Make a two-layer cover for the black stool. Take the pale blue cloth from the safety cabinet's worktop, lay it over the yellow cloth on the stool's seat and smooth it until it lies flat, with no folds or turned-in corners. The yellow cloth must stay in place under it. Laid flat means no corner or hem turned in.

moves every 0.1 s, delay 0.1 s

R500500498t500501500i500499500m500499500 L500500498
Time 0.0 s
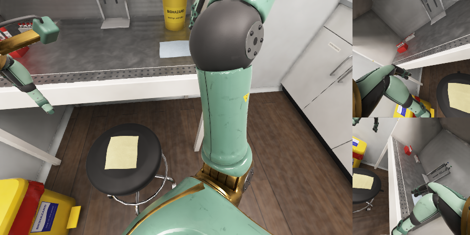C555 R522545343500600500422500562081t513490603i518589604m503589605e516525291 L436556301500600500578500438081t513510603i518411604m503411605e452537236

R499503503502500499500t500509501i500491501m500491500
R498507511504500497500t500511501i500487501m500488500
R496513521507500495500t500515501i500486501m500488500
R494520531510501494500t500512500i500488500m500488500
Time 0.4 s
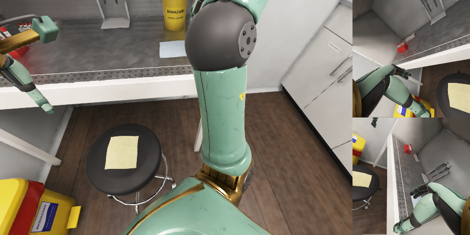C555 R521548349504600505422500562065t513500605i518577606m503579605e514526293 L436556301500600500578500438081t513510603i518411604m503411605e452537236

R492524537512501492500t500505500i500498500m500498500
R492525540514501491500t501518498i500489499m500493499
R492525541514501491500t500502500i500500499m500498500
R492526541514501491500t501517498i500489499m500493499
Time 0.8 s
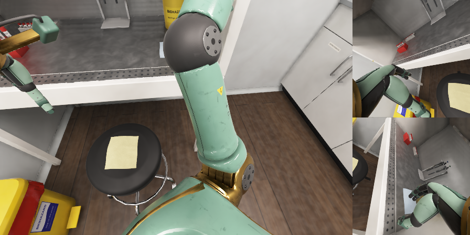C555 R518559367516596523422498563042t513514604i518567605m503571605e507531298 L436556301500600500578500438081t513510603i518411604m503411605e452537236

R493527542514501492500t500496500i500502500m500497500 L501501497
R493527542514501492500
R494527541513501492500t499492501
R494528541511501493500
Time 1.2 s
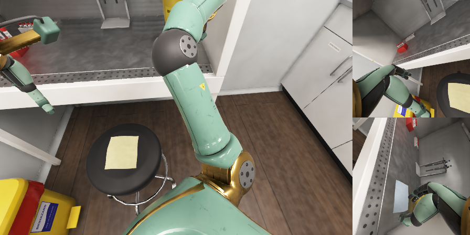C555 R515571386528587540423496563044t513512604i518568605m503568605e502539306 L436556301500600500578500438081t513510603i518411604m503411605e452537235

R496529541509501495500
R497531540507500497500
R499531538505500498500
R500530535
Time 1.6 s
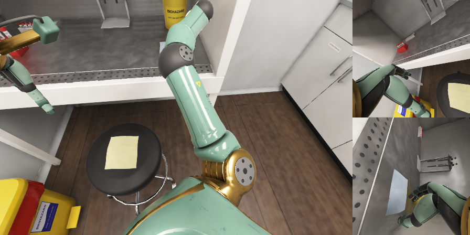C555 R514584404533581547423494564046t512510605i518569605m503568605e505551318 L436556301500600500578500438081t513510603i518411604m503411605e452537235

R501525528
R501518520
R500510510
hold
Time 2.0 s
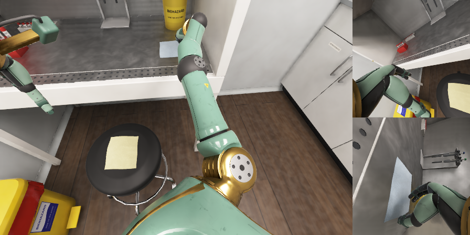C555 R514593414534581548423494564046t512510605i518569605m503568605e514562326 L436556301500600500578500438081t513510603i518411604m503411605e451537234

hold
hold
hold
hold
R501501497
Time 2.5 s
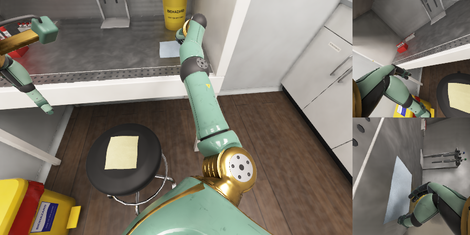C555 R514592415533581548423494564046t512510605i518569605m503568605e515562326 L436556301500600500578500438081t513510603i518411604m503411605e452537235

R499502497501500499500
R498504497
R498505496501501499500
R498505497501501498500
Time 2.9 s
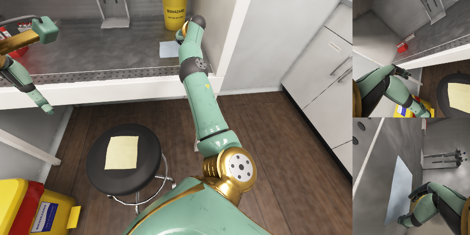C555 R513594415534580549423494564046t512510605i518569605m503568605e513563326 L436556301500600500578500438081t513510603i518411604m503411605e451537235

R498505497
R499505497
R501505496
R501505496
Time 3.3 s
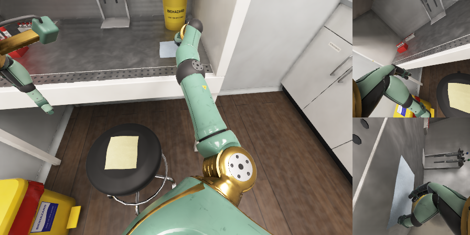C555 R512596415536579549424495564046t512510605i518569605m503568605e512564326 L436556301500600500578500438081t513510603i518411604m503411605e452537235

R500505496
R500505496
R501504497
R501504497
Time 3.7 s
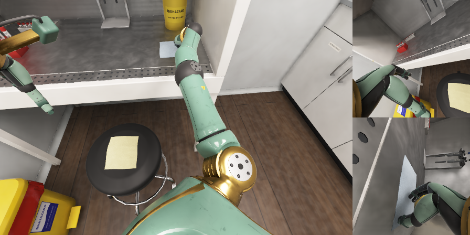C555 R512599415536579549424495564046t512510605i518569605m503568605e511564326 L436556301500600500578500438081t513510603i518411604m503411605e452537235

R501505496
R501506497
R501500498t502499500
R501499498t503499500
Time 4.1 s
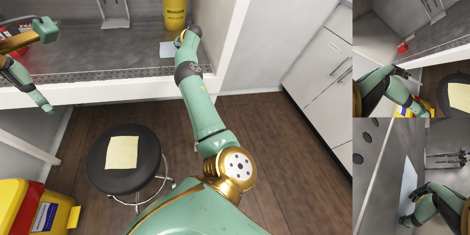C555 R512599416536579550424494564045t510511605i517569605m503568605e512565327 L436556301500600500578500438081t513510603i518411604m503411605e452537236

Rt503499500i501499501
hold
hold
Rt502499500i501499500
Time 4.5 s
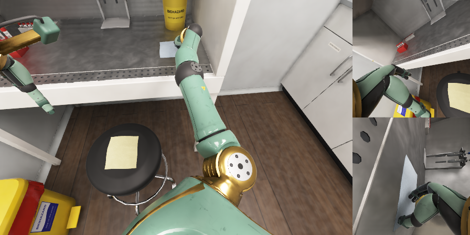C555 R512599415536579549424495564046t512510605i517569606m503568605e512565326 L436556301500600500578500438081t513510603i518411604m503411605e452537235

hold
R501502497
Rt502500500
R501503497
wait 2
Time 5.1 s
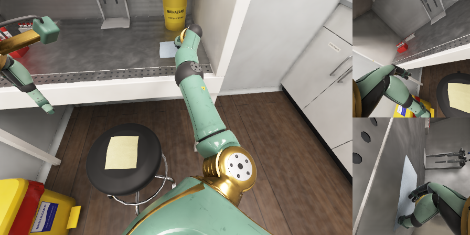C555 R512599416536579550424494564046t512510604i518569606m503568605e511565327 L436556301500600500578500438081t513510603i518411604m503411605e452537236

Rt503499500i501498499
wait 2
R501503497
hold
Rt504499500
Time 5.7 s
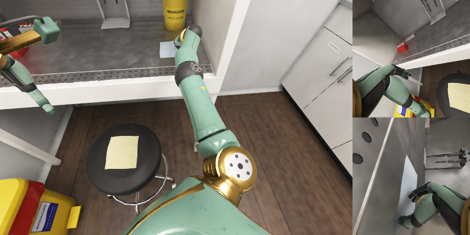C555 R512599416536579550424494564046t512510604i518569605m503568605e511565326 L436556301500600500578500438081t513510603i518411604m503411605e452537236

hold
Rt502505500i500494500m500496500
R501503498i500495501
Rt501505501m500496501
R501504498t501505500i501495500m500496500
Rt501504500i501495500m500495500
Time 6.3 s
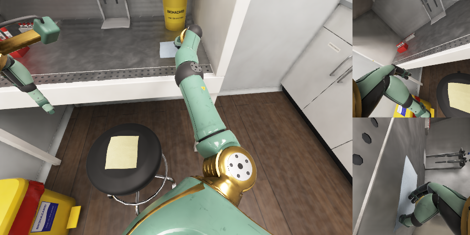C555 R512599416536579550424494564039t511514605i517567605m503564605e512565327 L436556301500600500578500438081t513510603i518411604m503411605e452537236

Rt502505500m500495500
R502503498m500495500
Rt502504500i501495500m500495500
Rt501504500m500495500
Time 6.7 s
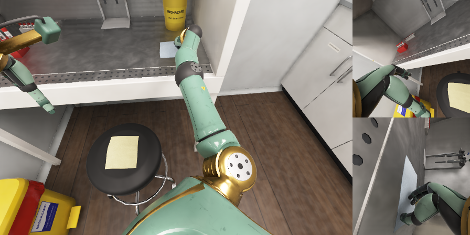C555 R512599416536579550424494564032t511517604i517566606m504558605e512565327 L436556301500600500578500438081t513510603i518411604m503411605e452537236

R501504498t501504500m500495500
Rt501504500i501500500m500495500
R502503498t501504500m500495500
Rt501505500m500495500
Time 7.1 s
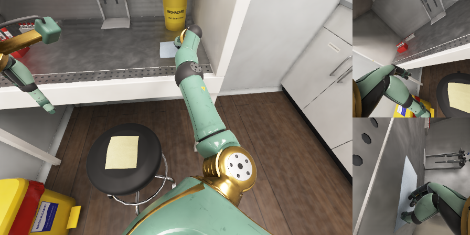C555 R512599416536579550424494564026t511521604i517567605m504552605e512565327 L436556301500600500578500438081t513510603i518411604m503411605e452537237

Rm500495500
R501504498t501504500m500495500
Rt501504500m500495500
Rt501505500i501500500m500495500
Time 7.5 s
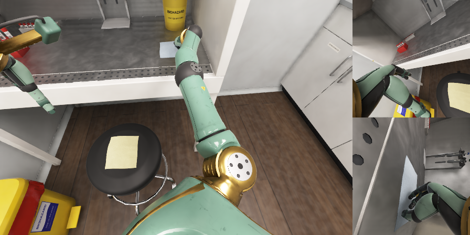C555 R512599416535579550424494564019t511525605i517567605m504546605e511565327 L436556301500600500578500438081t513510603i518411604m503411605e452537237

Rm500496500
Rt501505500
Rt502489500i501493500m500519500
Rt502478499i502499500m500525500
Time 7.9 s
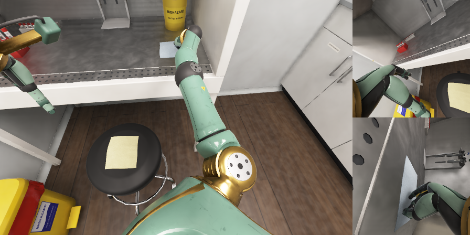C555 R512599416535579550424494564016t511528605i516567605m503545606e511565327 L436556301500600500578500438081t513510603i518411604m503411605e452537237

Rt502474498i502500500
Rt503478498m500513499
Rt504484498i502502500
Rm500502500
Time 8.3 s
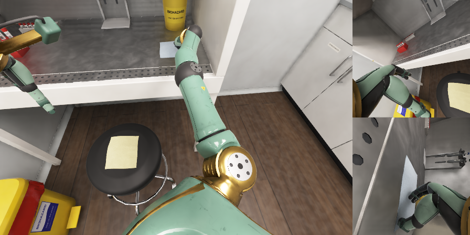C555 R512599416536579550424494564052t511503603i517567605m503568605e511565327 L436556301500600500578500438081t513510603i518411604m503411605e452537237

Rt502503501i501497500m500497500
Rt502516502i501491500m500494500
Rt502526500i500487498m500492498
Rt503524499m500495499
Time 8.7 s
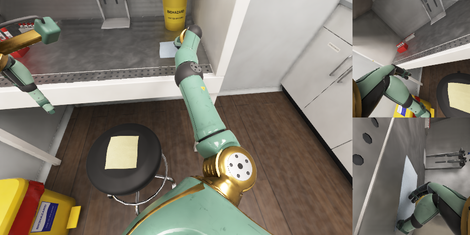C555 R512599416536579550424494564040t511511604i517564605m503563605e511565327 L436556301500600500578500438081t513510603i518411604m503411605e452537237

Ri501492499m500499499
R502503498501499501500t502504500i501500501m500503501
R502503498501498501500t501496501i501504501m500504501
R502503498t500492501i501506501m500504501
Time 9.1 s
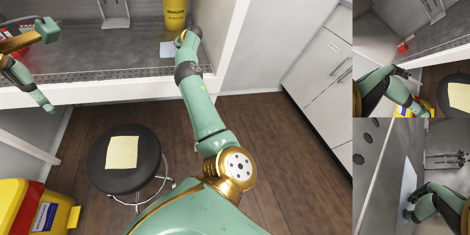C555 R512599416534579551423492563023t512525603i517558604m503564605e511565327 L436556301500600500578500438081t513510603i518411604m503411605e452537236

Rt500491501i501506501
Rt501491501i501507501m500502500
Rt501493501m500502500
Rt502494501i501506501
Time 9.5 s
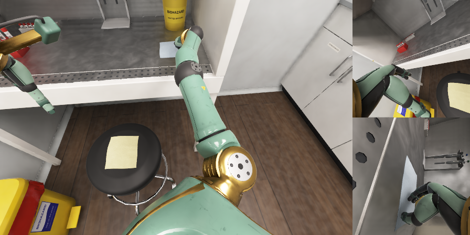C555 R512599416534579551422493563035t511517604i517563605m503567605e511565327 L436556301500600500578500438081t513510603i518411604m503411605e452537237

Rt502494501i501505501
Ri501505501
Rm500501500
Rt502504500i501492500m500489500
Rt503511499i501487499m500486499
Rt503519496i501483497m500485498
Rt503518496i501483496
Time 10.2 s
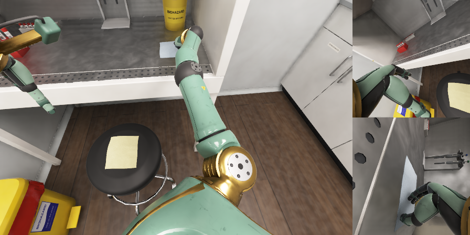C555 R512599416534579552422492563026t512520604i517560605m503557605e511565327 L436556301500600500578500438081t513510603i518411604m503411605e452537237

Rt502514496i500485496m500493498
Ri500489497m500495499
Rt500505499m500495500
R500499498500500500500t500504499i500494499m500496500
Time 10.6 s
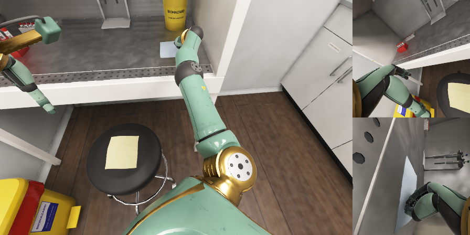C555 R512599416534579551422492563000t514536600i517546602m503549603e511564326 L437556301500600500578500438081t513510603i518411604m503411605e452537236

Rt500505499i500493499m500496500
Rt501506498i500493498m500496499
R501500496t501507498i500492498m500496500
Rt501508497i500491497m500496499
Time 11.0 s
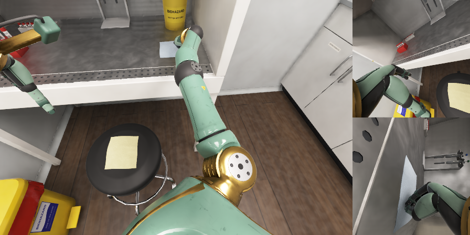C555 R512599416534579551422492563000t513536601i517544603m503544603e511564326 L436556301500600500578500438081t513510603i518411604m503411605e452537235

Rt501508497
Rt499495504i501501502m500501503
Rt500496504i500500502m500500503
Rt500492503i500504502m500506503
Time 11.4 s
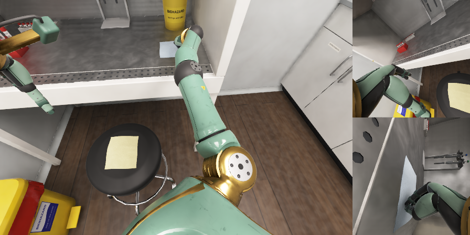C555 R512599415534579552422492563000t513534603i517543604m503543604e511564326 L436556301500600500578500438081t513510603i518411604m503411605e452537235

R500497496498502501500t500486500i500519500m500517500
R500491494496505503500t500479500i500530499m500521500
R500487491494509505500t500474500i500532499m500527500
R498488487493511506500t500472500i500528499m500528500
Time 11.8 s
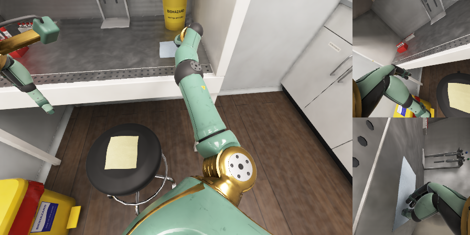C555 R512597414534582546426493567030t513518605i517563605m503559605e511563325 L436556301500600499578500438081t513510603i518411604m503411605e452537235

R497491485492511507500t500477499i500521499m500525500
R496495485492511507500t500484498m500518499
R496498485491512507500t500492498
R496499486491512507500
